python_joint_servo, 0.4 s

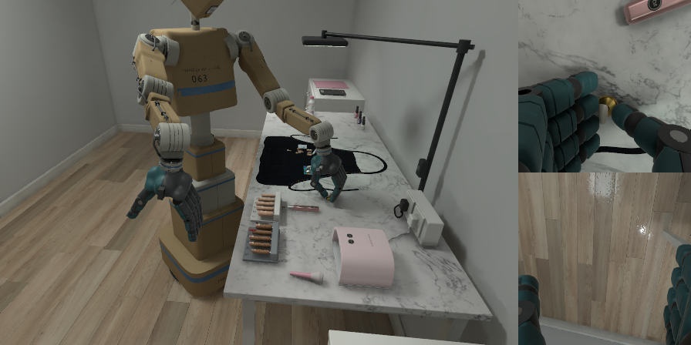R joints 65 32 21 13 -96 -63, 643 -493 924, -16 -13 -98, 66 73 -21, 156, tips 0 -96 181, 43 93 184, 14 93 184, -14 93 184, -43 93 184. L joints 50 4 40 0 -76 38, 709 198 785, 22 11 -97, -86 -44 -24, 14, tips 0 22 180, 43 -18 184, 14 -18 184, -14 -18 184, -43 -18 184. Torso joints 555. Camera 1400 -773 1487, -68 57 -47, 64 77 2
right.servo_j([1.127, 0.562, 0.362, 0.233, -1.681, -1.095])
right.gripper.move(0.156)
right.move_thumb(0.000, -0.096, 0.181)
right.move_index(0.043, 0.093, 0.184)
right.move_middle(0.014, 0.093, 0.184)
right.move_ring(-0.014, 0.093, 0.184)
right.move_little(-0.043, 0.093, 0.184)
left.servo_j([0.877, 0.073, 0.704, 0.001, -1.326, 0.667])
left.gripper.move(0.014)
left.move_thumb(0.000, 0.022, 0.180)
left.move_index(0.043, -0.018, 0.184)
left.move_middle(0.014, -0.018, 0.184)
left.move_ring(-0.014, -0.018, 0.184)
left.move_little(-0.043, -0.018, 0.184)
torso.move(0.555)

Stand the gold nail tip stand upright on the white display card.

right.servo_j([1.129, 0.562, 0.359, 0.233, -1.679, -1.095])
left.gripper.move(0.002)
left.move_thumb(0.000, 0.016, 0.180)
left.move_index(0.043, -0.010, 0.184)
left.move_middle(0.014, -0.010, 0.184)
left.move_ring(-0.014, -0.010, 0.184)
left.move_little(-0.043, -0.010, 0.184)
